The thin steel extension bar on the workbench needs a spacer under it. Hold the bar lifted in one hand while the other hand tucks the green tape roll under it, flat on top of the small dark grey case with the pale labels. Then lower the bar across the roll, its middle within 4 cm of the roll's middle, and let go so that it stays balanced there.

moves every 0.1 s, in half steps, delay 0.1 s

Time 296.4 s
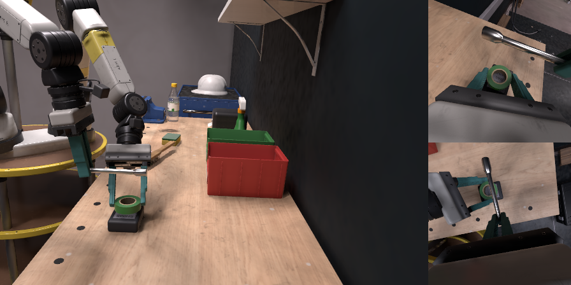C517 R431575415517598501504500400010e347479457 L451596420515571431402500479060e394483505

hold
hold
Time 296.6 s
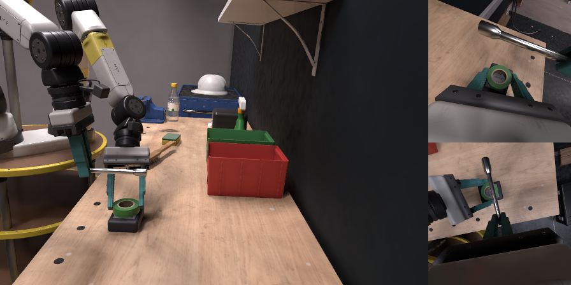C517 R431575415517598501504500400010e347479457 L451598420515571431402500479060e394484504

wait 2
L500500503500500500530
hold
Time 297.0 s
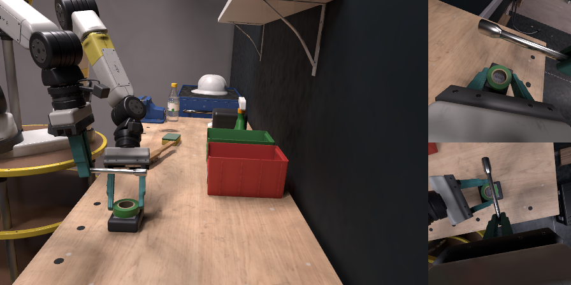C517 R431575415517598501504500400010e346479457 L451598420515571431402500479060e394484504

hold
hold
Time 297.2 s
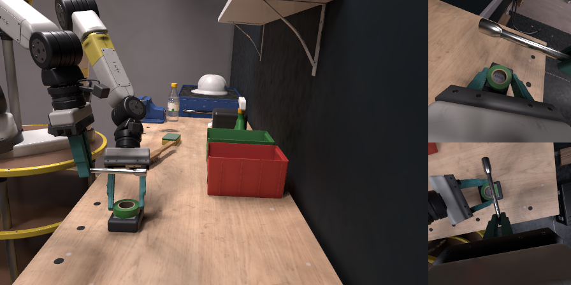C517 R431575415517598501504500400010e346479457 L451598420515571431402500479060e394484504

hold
hold
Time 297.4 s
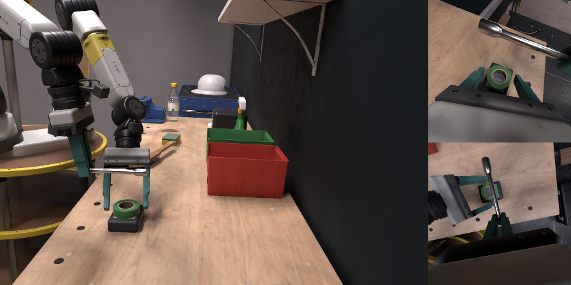C517 R431575415517598501504500400010e346479457 L451598420515571431402500479089e394484504

L498496507
L492488532
